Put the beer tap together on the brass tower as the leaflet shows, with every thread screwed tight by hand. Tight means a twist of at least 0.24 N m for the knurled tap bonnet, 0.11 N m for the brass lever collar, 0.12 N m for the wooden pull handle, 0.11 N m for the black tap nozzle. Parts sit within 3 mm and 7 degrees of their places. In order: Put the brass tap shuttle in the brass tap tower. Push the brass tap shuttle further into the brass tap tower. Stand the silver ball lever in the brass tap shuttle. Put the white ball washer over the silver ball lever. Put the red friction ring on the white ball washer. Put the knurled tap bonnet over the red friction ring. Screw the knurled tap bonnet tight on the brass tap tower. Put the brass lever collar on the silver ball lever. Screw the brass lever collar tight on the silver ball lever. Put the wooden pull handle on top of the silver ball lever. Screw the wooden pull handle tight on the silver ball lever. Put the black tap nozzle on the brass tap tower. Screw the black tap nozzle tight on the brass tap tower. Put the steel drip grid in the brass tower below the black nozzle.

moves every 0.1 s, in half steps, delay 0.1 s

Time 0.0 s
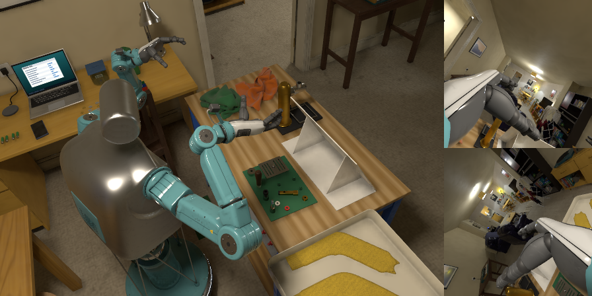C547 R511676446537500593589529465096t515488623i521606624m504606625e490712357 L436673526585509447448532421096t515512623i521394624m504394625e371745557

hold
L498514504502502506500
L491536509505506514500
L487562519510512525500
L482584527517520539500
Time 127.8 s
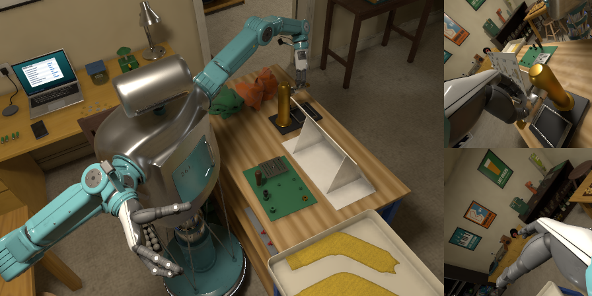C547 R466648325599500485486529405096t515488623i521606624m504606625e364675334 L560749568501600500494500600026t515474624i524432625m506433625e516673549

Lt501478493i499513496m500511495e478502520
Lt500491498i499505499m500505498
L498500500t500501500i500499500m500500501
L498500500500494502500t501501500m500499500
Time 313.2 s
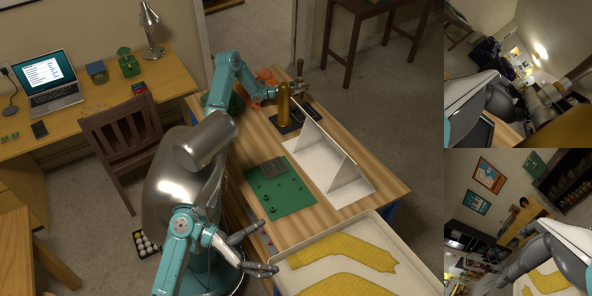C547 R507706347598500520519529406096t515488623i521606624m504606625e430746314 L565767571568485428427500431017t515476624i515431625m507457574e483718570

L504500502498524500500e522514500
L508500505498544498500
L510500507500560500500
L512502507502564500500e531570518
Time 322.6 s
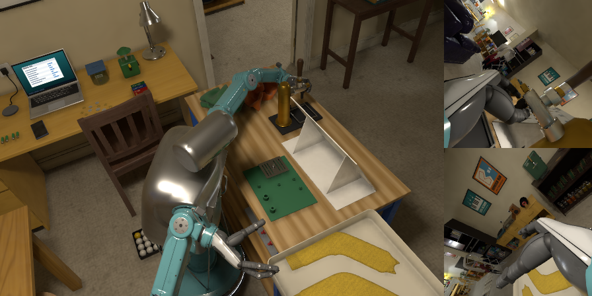C547 R507706347598500520519529406096t515488623i521606624m504606625e430746314 L566767571494485401400500506018t515476624i515431625m507456574e499749573

hold
hold
hold
Lt500495500i500506500
L500500500500498500500t500489500i501511500
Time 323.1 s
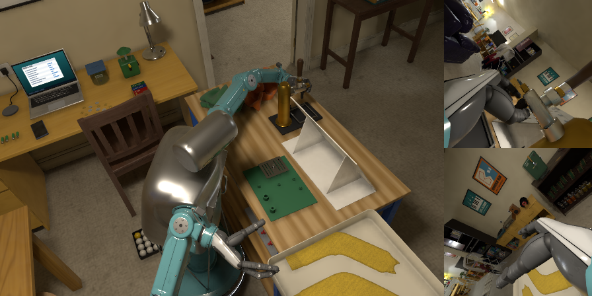C547 R507706347598500520519529406096t515488623i521606624m504606625e430746314 L566767571494484401400500506018t515476624i515431625m507456574e499750574

L500500500500496500500t500497500i500504500
L498498502500488500500t501495499i501504498m499500499
Re498500500 L498498500500482500500t501489497i501508497m500500497e461468515
L496500498500478500500t502481494i503516494
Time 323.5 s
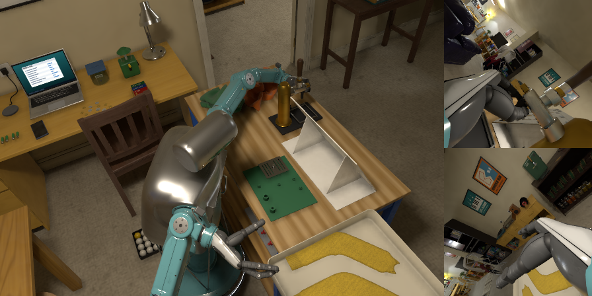C547 R507706347598500520519529406096t515488623i521606624m504606625e430746314 L566767571498484401400500502010t515472624i516438625m507456574e495748575

L498500498502476500500m500500497
L496500498500470500500t502481494i502515495m500500497
L494500498500462500500m500500497
L494500498500456500500m500500497
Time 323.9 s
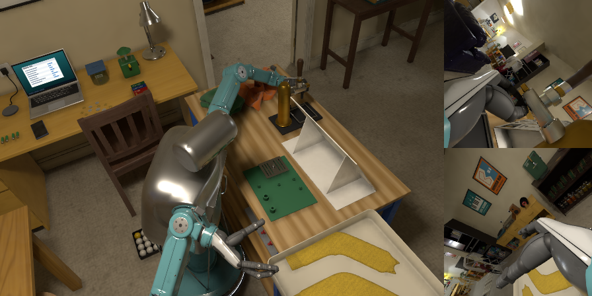C547 R507706348598500520520529406096t515488623i521606624m504606625e430746314 L565767571516484403401500484006t515470624i516441624m506456570e488739577

L492500497502454500500i503515494m500500497
L492498493502442500500m500500497
L491498491500424498500
L489498489500424500500m500500497
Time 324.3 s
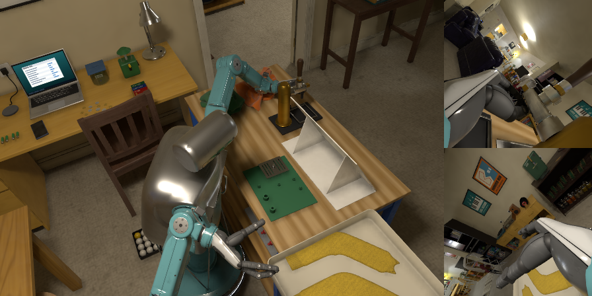C547 R507706347598500520519529406096t515488623i521606624m504606625e430746314 L565767571549484414413500450006t515470624i516441624m507456566e482724574

L493500491500442502500
L496500494502466502500
L500500496502486500500m500499499
hold
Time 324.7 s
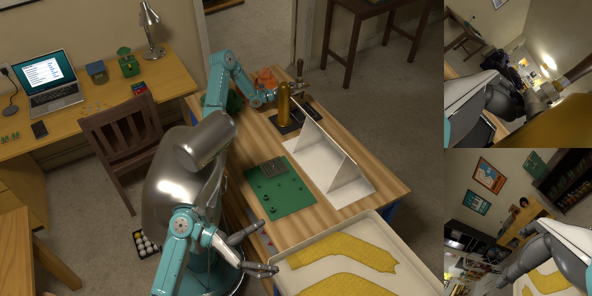C547 R507706347598500520519529406096t515488623i521606624m504606625e430746314 L564767571581485443442500418006t515469623i517440624m507456564e476717572

hold
Lt501487496i501513495
L502500500500502500500t500496499i500504499
L502500500500506500500t500501500i500499500
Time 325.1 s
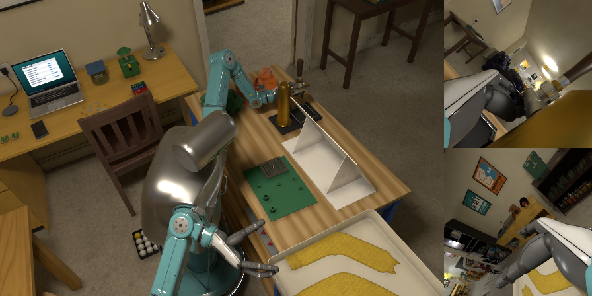C547 R507706347598500520519529406096t515488623i521606624m504606625e430746314 L564767571581485444443500418006t515469623i516440624m507455563e476717572

L504500502500514500500t500501500i501499500e512500497
L510498505500544498500t500502500i501498500e534510496
L514498507500574498500t500502500i500498500e544536507
L513502509500578502500t500503500i500497500e537554517
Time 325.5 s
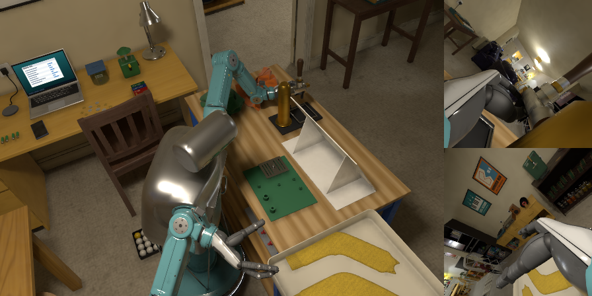C547 R507706347598500520519529406096t515488623i521606624m504606625e429746314 L565767571566484427426501433010t515471624i517438625m507455563e479718571

L508504507500558502500
L506502504500542502500
L506500502500538500500i500499500m500501501
L508500501500538500500t500501500i499498500m500501505
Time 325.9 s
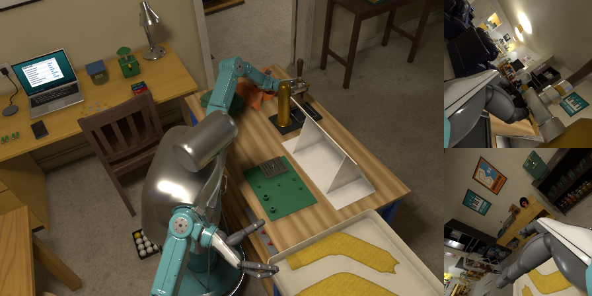C547 R507706347598500520519529406096t515488623i521606624m504606625e430746314 L565767571531485406405500469014t515474624i517435625m507455563e486730575

L508500501500536500500i499497501m500502507
L506498500500532500500i499497501m500501507e530560504
L504500502500526500500t500501501m499500506
L506498500500522500500m500500502
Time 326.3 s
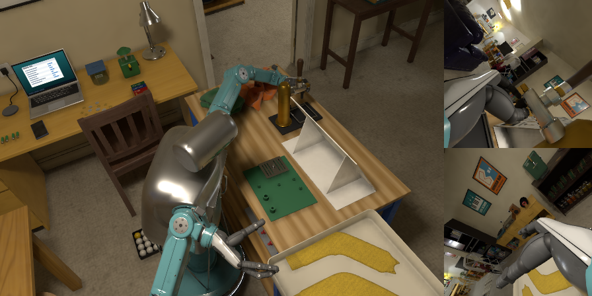C547 R507706347598500520519529406096t515488623i521606624m504606625e429746314 L566767571506485401400500494015t515475624i516432626m507457570e490743577

L504498502500520500500m500500502
L502500500500514500500m500500502
Li499499500
hold
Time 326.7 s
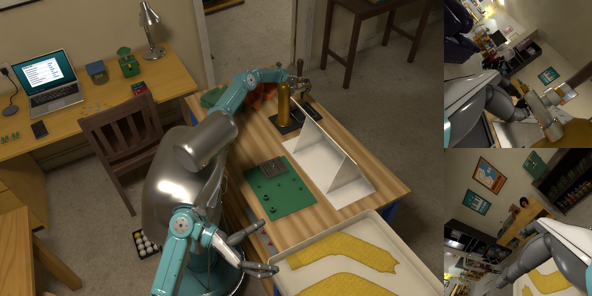C547 R508706347598500520519529406096t515488623i521606624m504606625e429746314 L566767571494485401400500506016t515475625i516431626m506457573e498750574

Lm500499501
hold
Lt500494500i500506500
hold
L500500500500498500500t500494500i500507500
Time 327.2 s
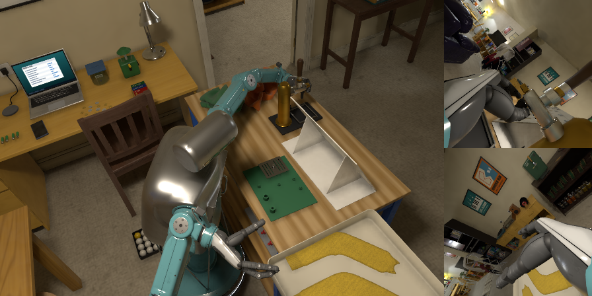C547 R507706347598500520519529406096t515488623i521606624m504606625e429746314 L566767571494485401400500506013t515473625i515433626m506456574e498750574

Lt500500499i501507500
L500500500500494500500t501495499i501505499m500500499
L498500500500488500500t501488496i502510496m500500497
L498500500500482500500t502480494i503515493
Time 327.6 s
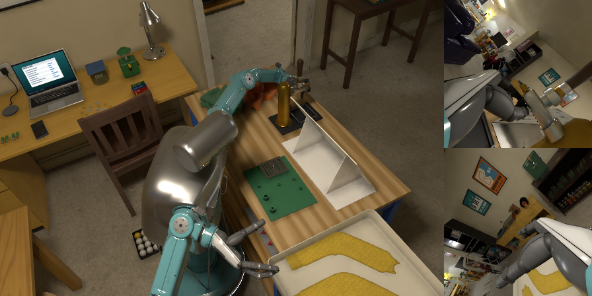C547 R507706347598500520519529406096t515488623i521606624m504606625e429746314 L566767571497485401400500503009t515472625i516440626m506456574e496749575

L498500498500482500500t502478493i503517493m500500497
L498500498500482500500m500500497
L498500498500476500500m500500497
L494500498500464500500m500500497
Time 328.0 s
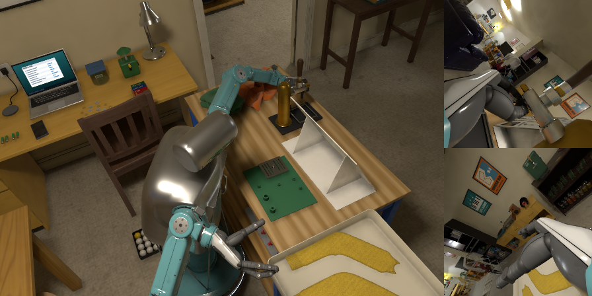C547 R507706347598500520519529406096t515488623i521606624m504606625e429746314 L565767571510484402401500489006t515470624i516441624m507456570e488744578

L492500499500454500500t502479493m500500497
L492500499502452500500
L492498495502444500500m500500497
L490498493500428498500e465430479
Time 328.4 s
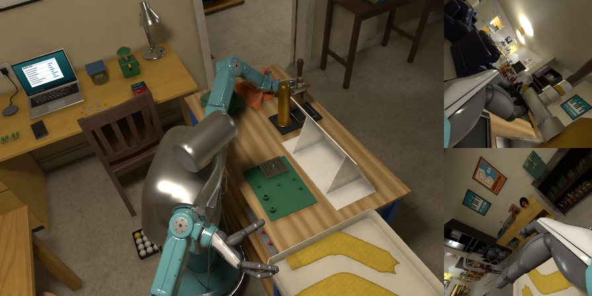C547 R507706347598500520519529406096t515488623i521606624m504606625e429746314 L565767571537484408407500462006t515469624i516441625m507456567e483730576

L489498491500422500500m500500497e467444482
L491500491500436502500e477466488
L494500494502460502500
L500500498502482500500t502481494m500499498
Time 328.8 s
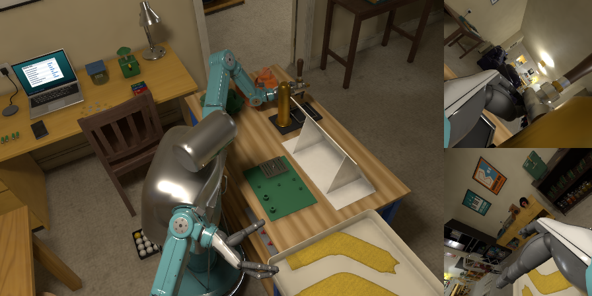C547 R507706347598500520519529406096t515488623i521606624m504606625e430746314 L564767571579484440440500420005t515468624i516440625m507456564e476719573

hold
hold
Lt502484495i502515494
L500500500500502500500t501493498i501507498
L502500500500506500500t500501500i500499500
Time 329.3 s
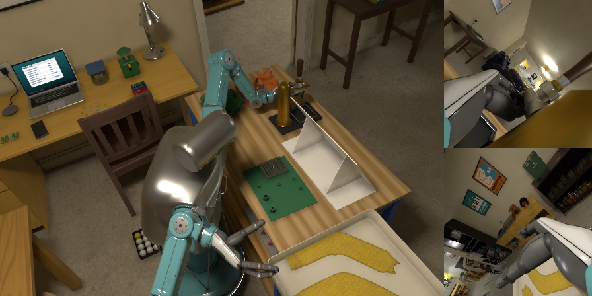C547 R507706347598500520519529406096t515488623i521606624m504606625e430746314 L564767571581485444443500418006t515468624i516440625m507455562e475718572

L504500502500514500500i500499500
L508498507500544498500t500502500i500498500e530510498
L513498509500574498500t500502500i500498500e548534505
L514504507500576502500t500504500i500496500m500500501e541554515
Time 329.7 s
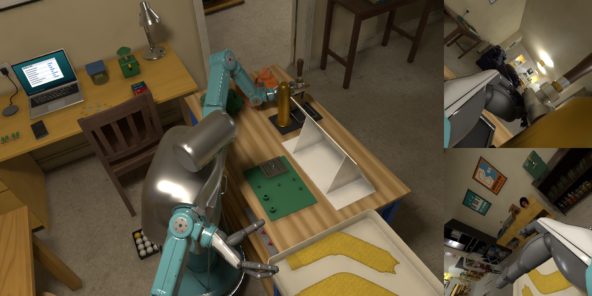C547 R507706347598500520520529406096t515488623i521606624m504606625e430746314 L564766571572484432431501427010t515471624i516438625m507455562e478719572

L508504507500556504500t501504500i500495500m500501505e523554518
L504502504500540502500t500504500i499495500m500502507e515546513
L506500500500534500500t500502500m500501508
L508500501500534500500m500500506
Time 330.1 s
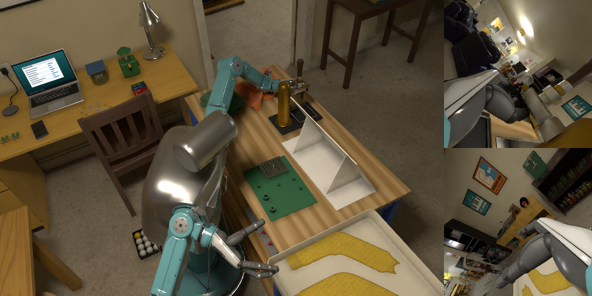C547 R507706347598500520520529406096t515488623i521606624m504606625e429746314 L565767571535485408407500464016t515475624i516433625m507456566e484730575

L508500501500534500500t500499500m500500502
L506500500500532500500m500500502
L506500500500528500500m499500502e520558503
L504500502500522500500
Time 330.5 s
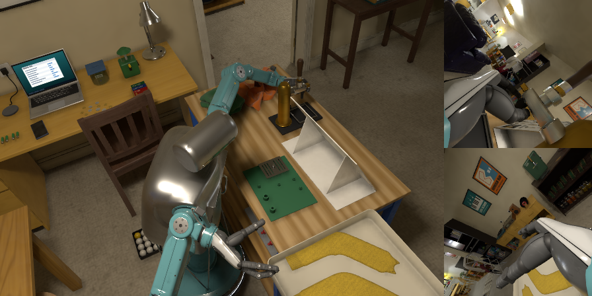C547 R507706347598500520520529406096t515488623i521606624m504606625e429746314 L566767571511485402401500489017t515476624i515431625m507457571e488742578

L502498504500518500500m500500502
L502498502500516500500
L504500498500512500500e531522488
hold
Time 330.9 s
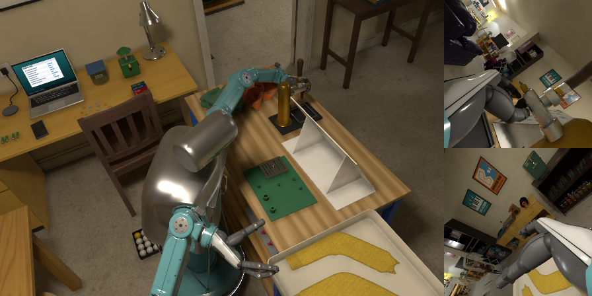C547 R507706347598500520519529406096t515488623i521606624m504606625e429746314 L565767571496485401400500504017t515475624i515431625m506457574e495750576

hold
hold
hold
Lt500496500i500503500
Lt500490500i500509500
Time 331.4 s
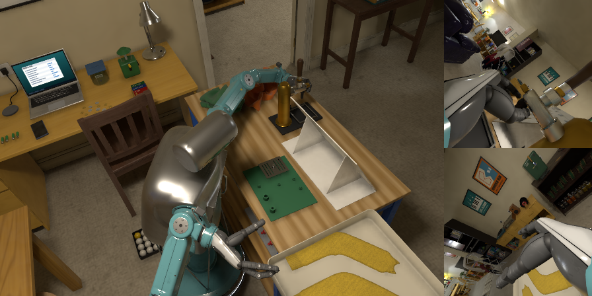C547 R507706347598500520519529406096t515488623i521606624m504606625e429746314 L566767571494485401400500506017t515475624i515431625m507457574e496751575

L500500500500498500500t500498500i500502500
L498500500500496500500t500493498i501507498m500500498
L498498502500492500500t501486495i502511496m500500497
L498500502500488500500t502481494i503516495
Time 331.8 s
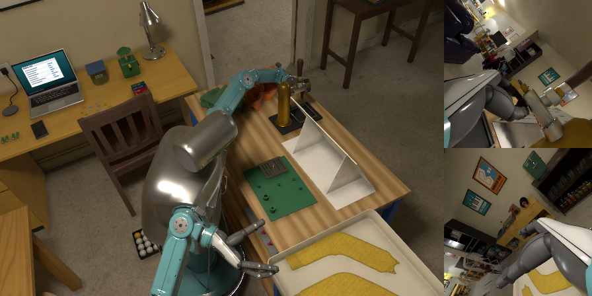C547 R507706347598500520519529406096t515488623i521606624m504606625e429746314 L566767571495485401400500505010t515472624i516436625m507457574e494751576

L502502494500488500500i502513495m500500497e463496515
Re510504497 L503502492500488500500t502481494i502514495m500500497e482480505
Re502502498 L500500498500486500500t502480494m500500497e490464501
L498500500500486500500m500500497
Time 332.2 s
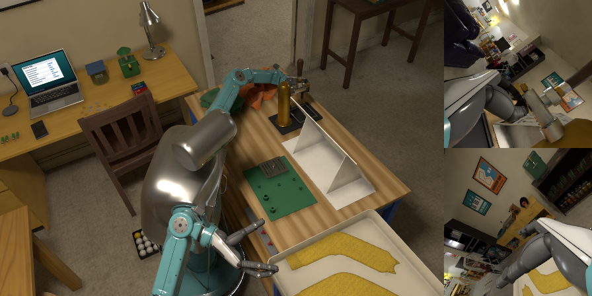C547 R507706348598500520520529406096t515488623i521606624m504606625e431746314 L565767571503484401400500497006t516470624i517441623m507457570e487749578

L498500500500484500500m500500497
L498498498500472500500m500500497
L496498498502458500500
L492498497502452500500m500500497
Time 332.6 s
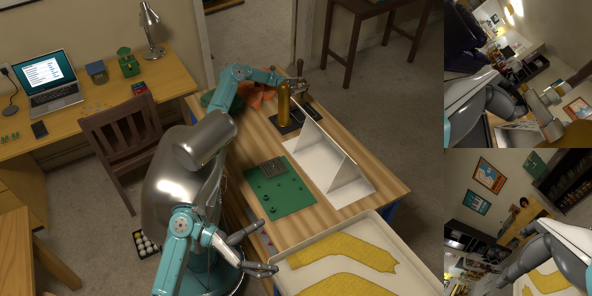C547 R507706348598500520519529406096t515488623i521606624m504606625e430746314 L565767571517484403401500483006t516469624i516440624m507456566e485740578

L492500495500448500500
L492498493500434498500
L491498491500420500500m500499499e461438479
Re498500504 L491500491500430502500
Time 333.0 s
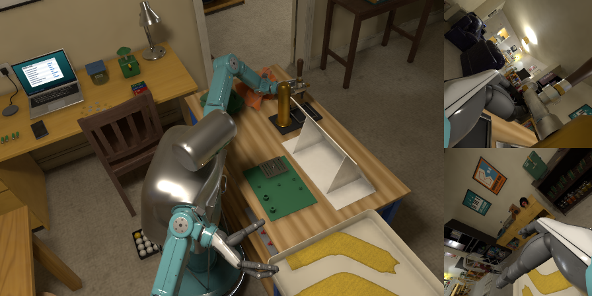C547 R507706347598500520519529406096t515488623i521606624m504606625e430746314 L565767571554484417416501446006t515469624i516440624m507456564e479725575

L495500492502450502500
L498500496502474502500
L500500498500490500500
hold
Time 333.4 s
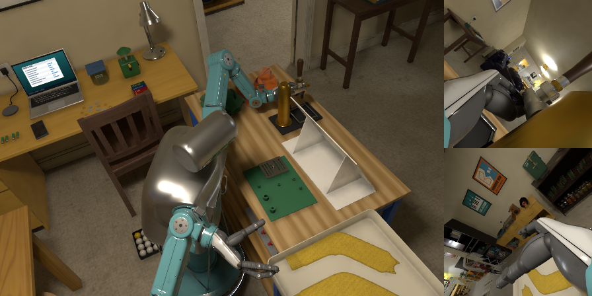C547 R507706347598500520519529406096t515488623i521606624m504606625e430746314 L564767571581485443442500418005t515468624i516439624m507456563e474718573

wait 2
Lt501491497i501509497
L502500500500502500500t500499500i500501500
L502500502500506500500t500501500i500499500
L504500502500514500500t500501500i500498500
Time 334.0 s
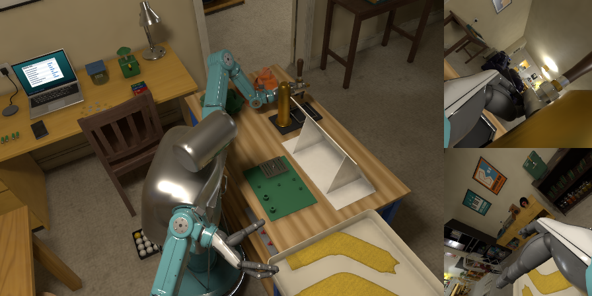C547 R507706347598500520519529406096t515488623i521606624m504606625e430746314 L564767571581484444443500418006t515469624i516439624m507456563e474719573

L510498507500544500500t500501500i500498500e528510500
L513498509500574498500t500502500i500497500e546534507
L513504509500576502500t500502500
L508504507500556502500t501501499i500499500
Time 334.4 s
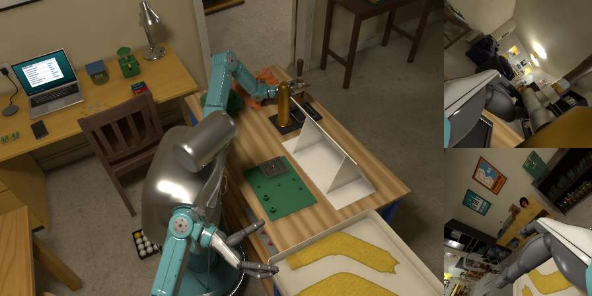C547 R507706347598500520519529406096t515488623i521606624m504606625e430746314 L565766571560484422421501439011t515472624i516436624m507456563e479722573

L504500504500538502500t501500499i500501500
L506500500500532500500i500501500
L506500500500532500500t500502500i500499500m500501503
L506500500500532500500i500497501m500500506
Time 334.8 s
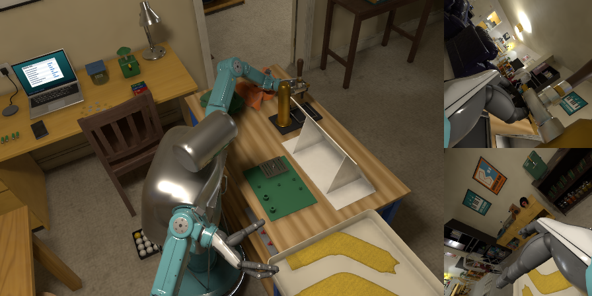C547 R507706347598500520520529406096t515488623i521606624m504606625e430746314 L565767571530484406405500470012t516473623i516436624m507456563e484732576

L508500501500534500500t499502501m500500506
L508500499500530500500i499497501m499500506e518566505
Re498500498 L504502502500522500500m499501505e522550498
L502496506502516500500
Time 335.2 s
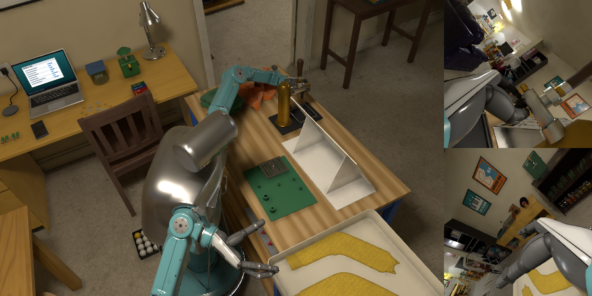C547 R507706347598500520519529406096t515488623i521606624m504606625e430746314 L566767571507484401400500493016t515475624i516432625m507456569e487746578

L502496506502514500500i500499500m500500502
L504500498500514498500m500499502
hold
L500502498498502500500
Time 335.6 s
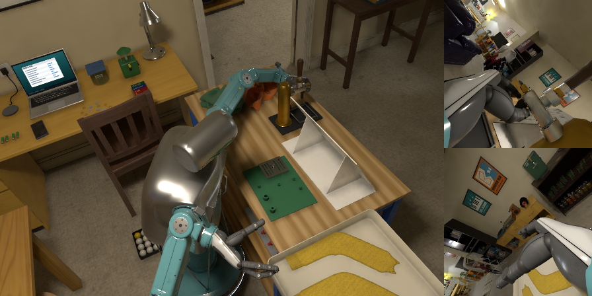C547 R507706347598500520519529406096t515488623i521606624m504606625e430746314 L566767571495485401400500505017t515475624i515431626m506457573e495750575

hold
hold
Lt500498500i500503500
Lt500495500i500508500e496506504
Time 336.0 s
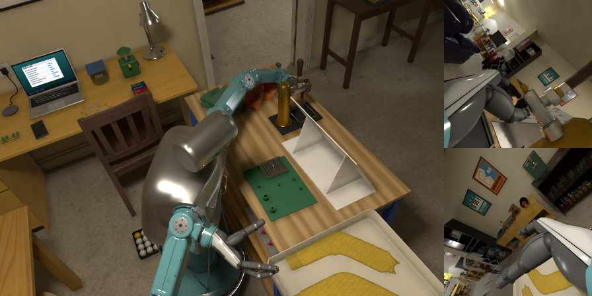C547 R507706347598500520519529406096t515488623i521606624m504606625e430746314 L566767571494484401400500506017t515475624i515430626m506456574e496751575

Li500510500
L500500500500496500500t500495500i500506500
L498498502500492500500t500499499i500502499
L498500502500488500500t501492498i501507498m500500499e450508520
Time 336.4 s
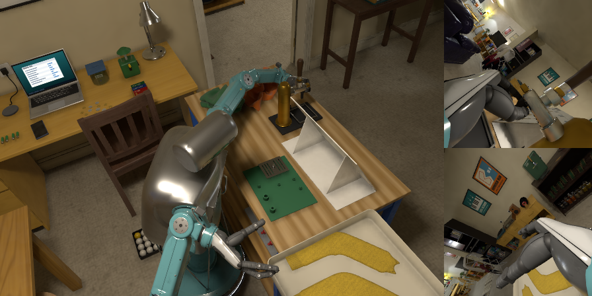C547 R507706347598500520519529406096t515488623i521606624m504606625e430746314 L566767571495484401400500505010t515472625i515438626m506456574e495751576

L501508492498490502500t502484495i503515494m500500497e440532522
L501508492498488502500t502480494i503519493e434556521
Re502502500 L498502502502484500500i503517493m500500497e437550515
Re502502498 L498498506504482498500t500480493i502517493m500500497e449522510
